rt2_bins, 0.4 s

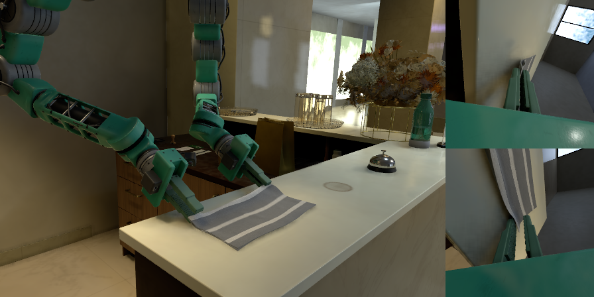R 345 -224 245, 86 -8 -50, 49 -5 87, 16. L 370 10 246, 86 -9 -50, 50 -5 87, 4. Base. Camera 734 -697 515, -56 80 -22, 81 58 2

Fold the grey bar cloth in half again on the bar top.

0 113 128 143 129 130 128 112 113 129 142 128 128 128 112 128 128 128
